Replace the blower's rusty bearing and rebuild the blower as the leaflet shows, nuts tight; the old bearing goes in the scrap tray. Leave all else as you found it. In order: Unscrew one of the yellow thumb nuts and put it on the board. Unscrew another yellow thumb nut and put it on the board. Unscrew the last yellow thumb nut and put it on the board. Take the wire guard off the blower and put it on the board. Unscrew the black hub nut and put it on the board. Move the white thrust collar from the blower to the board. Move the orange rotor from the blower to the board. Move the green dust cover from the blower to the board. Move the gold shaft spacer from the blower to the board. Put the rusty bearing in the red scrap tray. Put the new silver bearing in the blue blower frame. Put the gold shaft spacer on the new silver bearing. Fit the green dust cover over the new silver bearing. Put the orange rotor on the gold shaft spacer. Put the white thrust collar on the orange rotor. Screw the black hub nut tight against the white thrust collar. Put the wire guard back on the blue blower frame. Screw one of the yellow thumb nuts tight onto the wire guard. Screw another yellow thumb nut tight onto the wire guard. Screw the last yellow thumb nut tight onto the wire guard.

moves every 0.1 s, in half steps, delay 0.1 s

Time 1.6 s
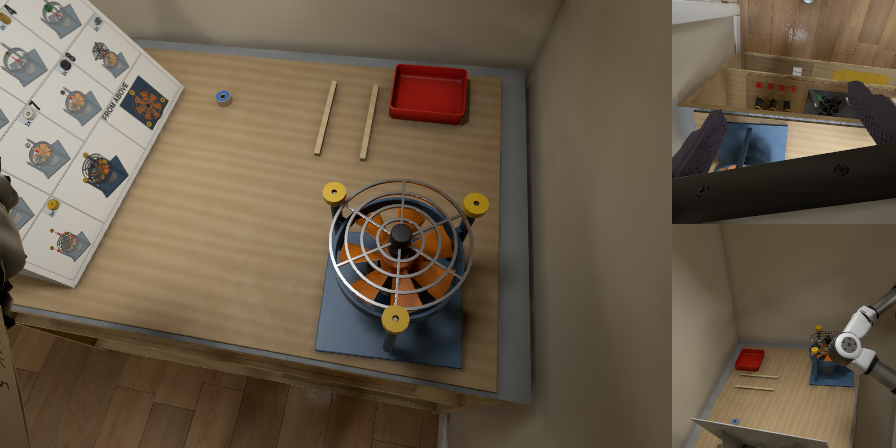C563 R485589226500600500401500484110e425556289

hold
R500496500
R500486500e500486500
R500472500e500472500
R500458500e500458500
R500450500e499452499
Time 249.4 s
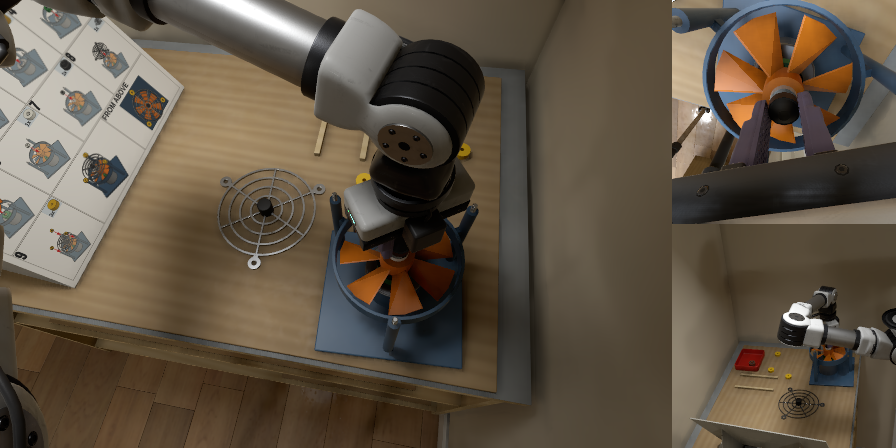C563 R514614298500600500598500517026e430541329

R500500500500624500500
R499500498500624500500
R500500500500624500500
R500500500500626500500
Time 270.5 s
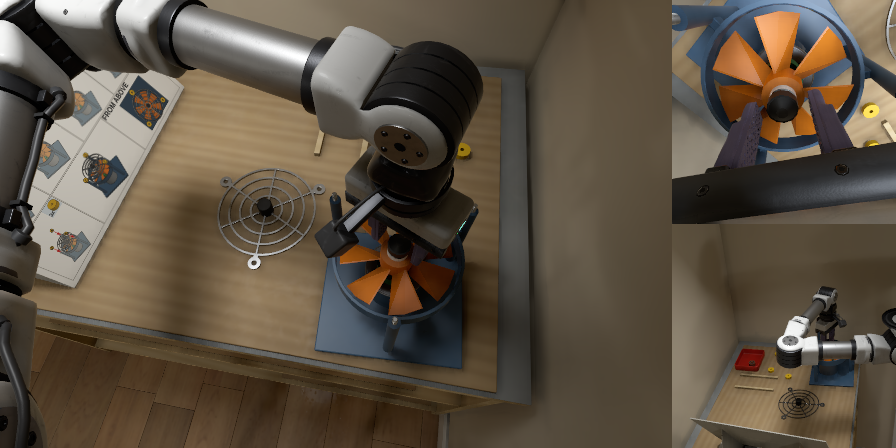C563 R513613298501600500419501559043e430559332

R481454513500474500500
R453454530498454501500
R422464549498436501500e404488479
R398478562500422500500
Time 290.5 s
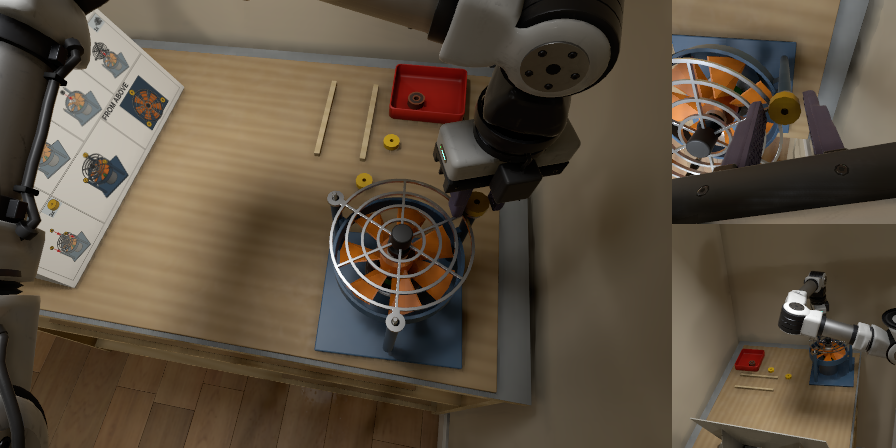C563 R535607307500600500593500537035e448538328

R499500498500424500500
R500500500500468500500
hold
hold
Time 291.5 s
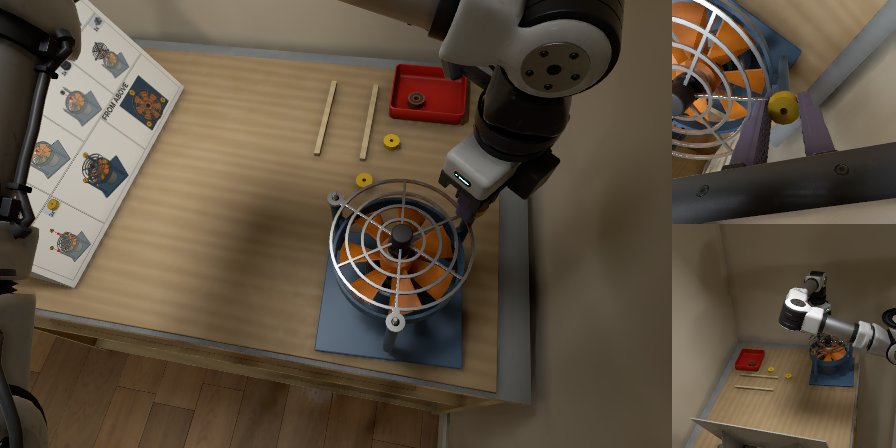C563 R535607307500600500587500549026e448538328

R498500501500626500500
R498500501500626500500
R498500501500626500500
R498500501501624502500e503534508
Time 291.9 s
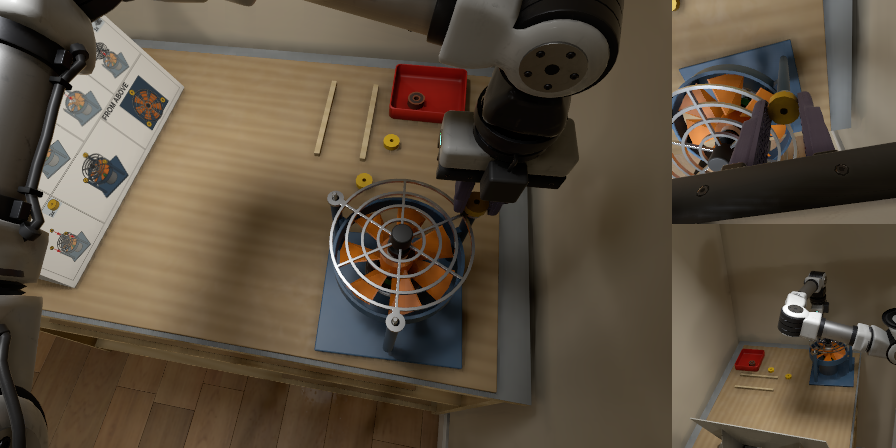C563 R535607307500600500593500464026e448543330

R498500501501624502500
R498500501500624500500
R498500501500626500500
R498500501500626500500
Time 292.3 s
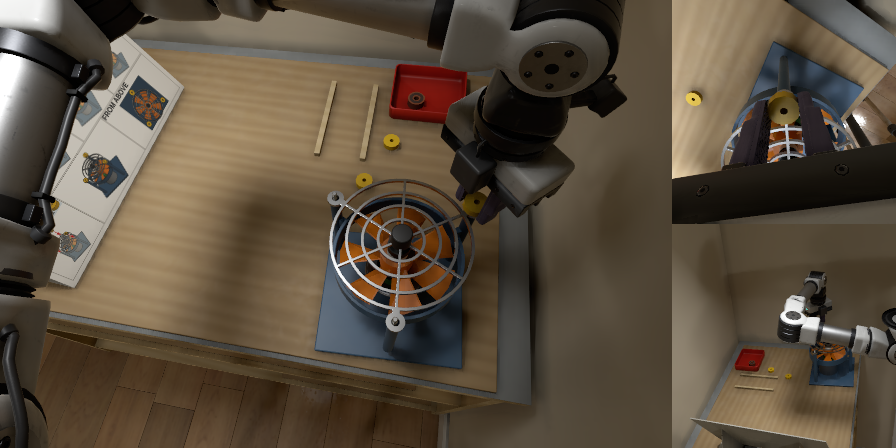C563 R535607307500600500533500406026e448549331

R500500500500624500500
R500500500500624500500
R500500500500624500500
R500500500502626499500
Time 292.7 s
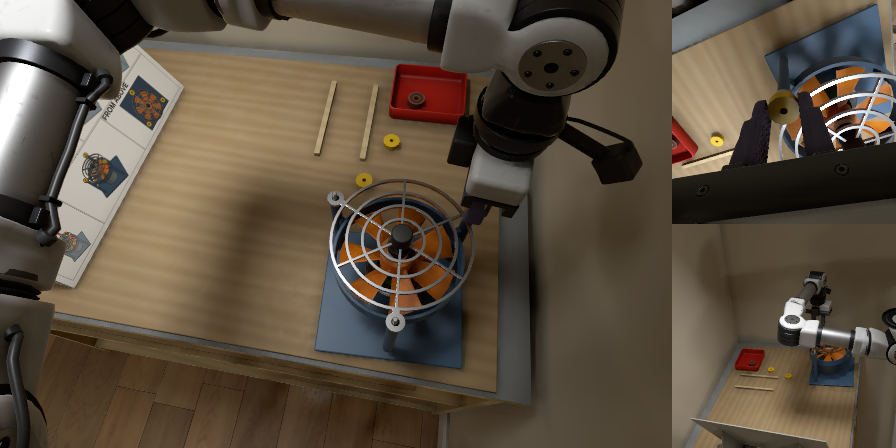C563 R535607307500600500449500414026e448552331

R500500500502626499500
R498500501500624500500
R498500501500624500500e501520502
R498500501500626500500
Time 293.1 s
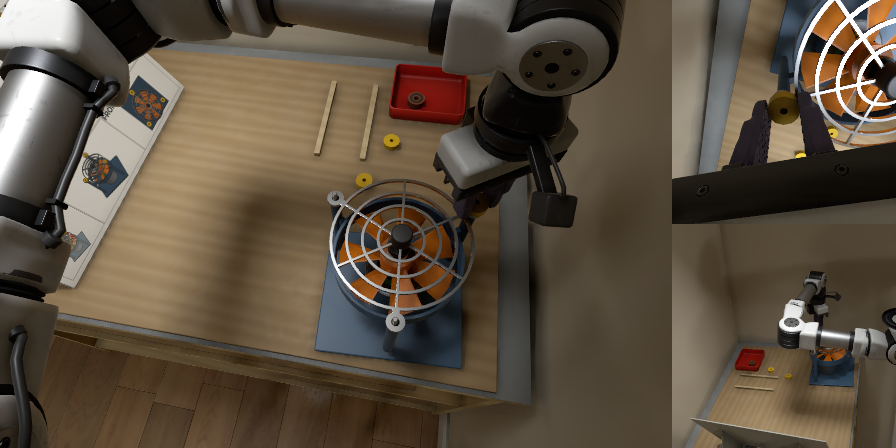C563 R535607307500600500401500483026e449555332

R497500499500626500500
R497500499500624500500
R497500499500624500500
R497498499500626500500
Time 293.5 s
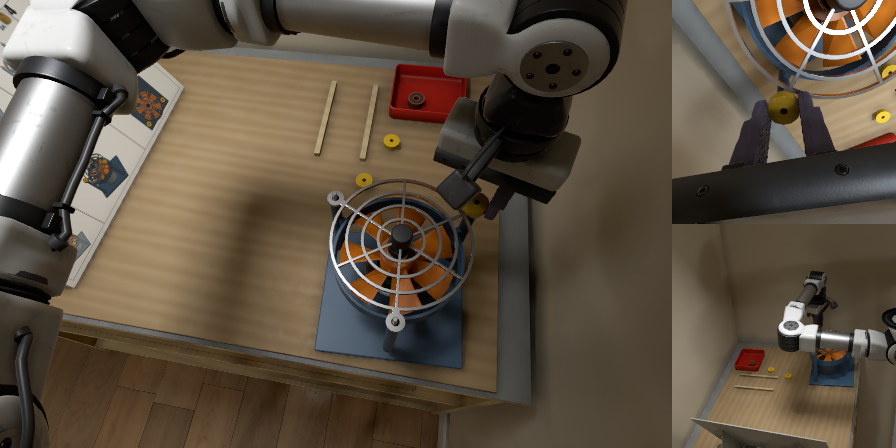C563 R535607307500600500424500565026e449558332

R497498499500618500514
R497498499500576500509
R497498499500532500500
hold
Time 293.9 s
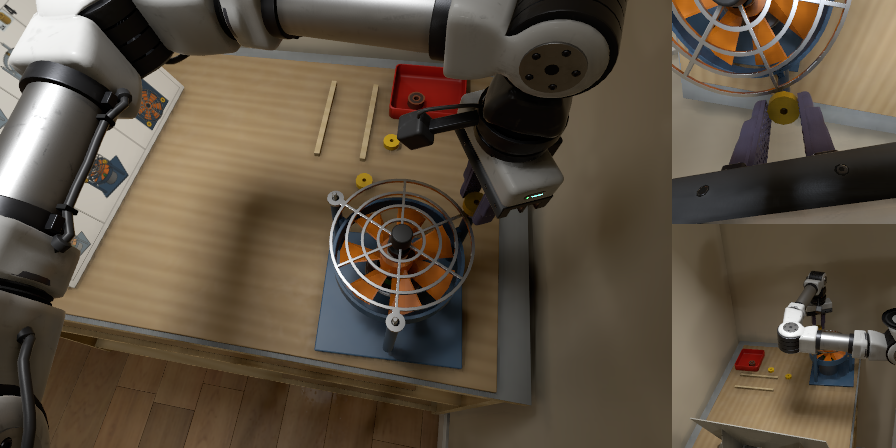C563 R535607307500600500480500598036e449559332

R500500500500492500500
R501502502500450500500
R501500502500406500500e500498500
R500500500500380500500
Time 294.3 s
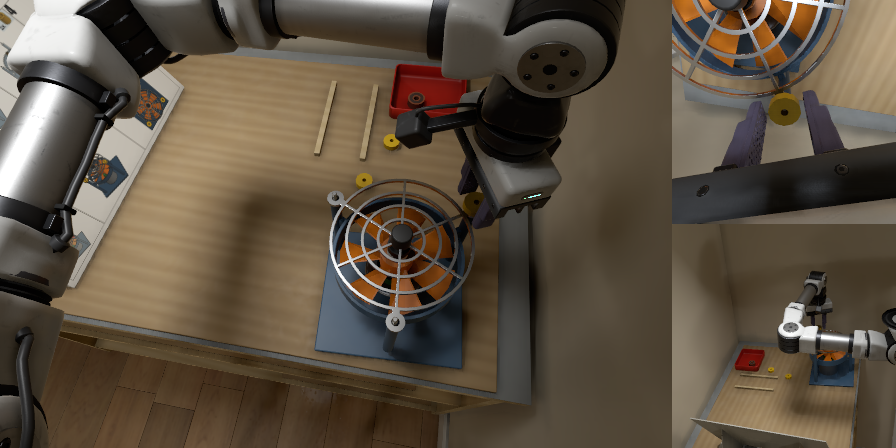C563 R535607307500600500461500592035e449558332

R500500500500376500500
R500500500500376500500
R500500500500374500500
R500500500500374500500
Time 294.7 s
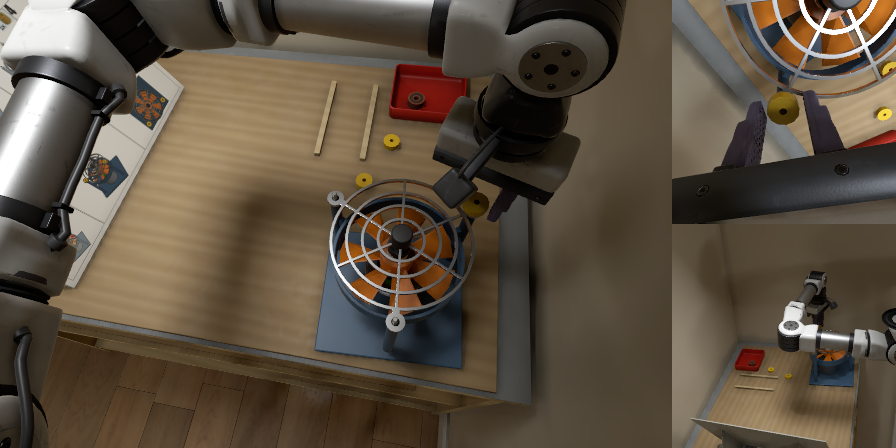C563 R535607307500600500405500530035e449556332

R500500500500376500500e496490499
R500500500499376498500
R500500500499376498500
R500498500500374500500
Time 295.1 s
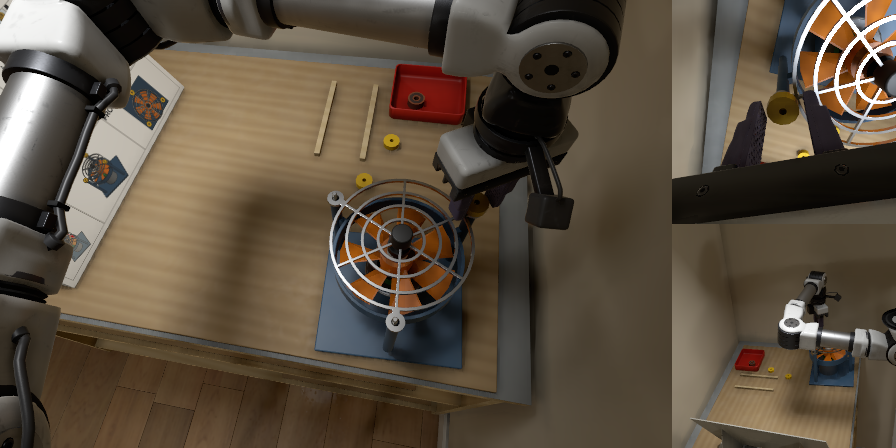C563 R535607307501600500422501437035e448553331

R500500500500374500500
R500500500500376500500e497486499
R500500500500376500500
R499500498500376500500
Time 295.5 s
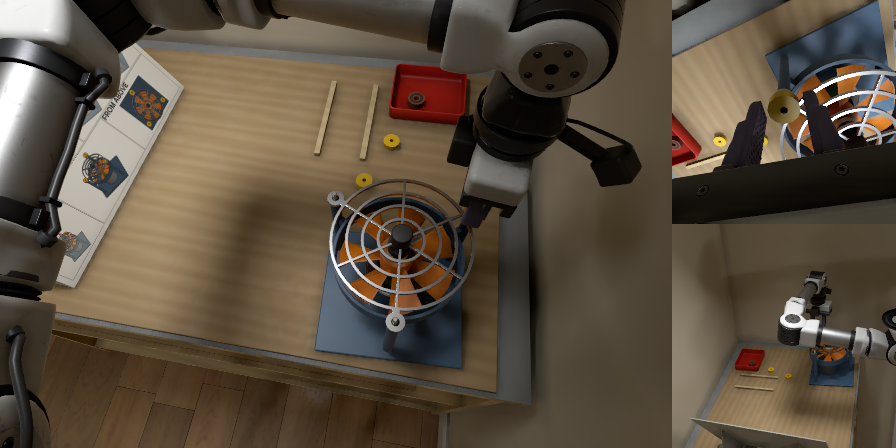C563 R535607307500600501487501401035e448550331

R500500500500376500500
R500500500500376500500
R500500500500374500500e497480497
R500500500500374500500
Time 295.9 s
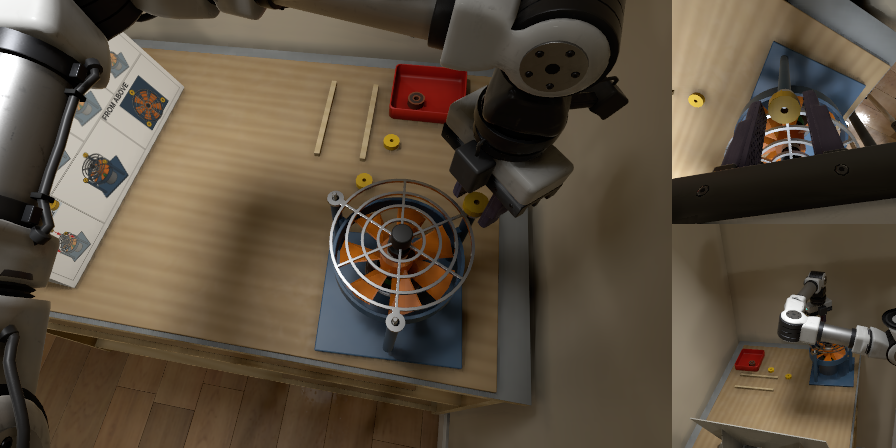C563 R535607307499600500576501435035e448545330

R502500499500376500500
R502500499500376500500
R500500500500376500500e500476494
R497500499500374500500
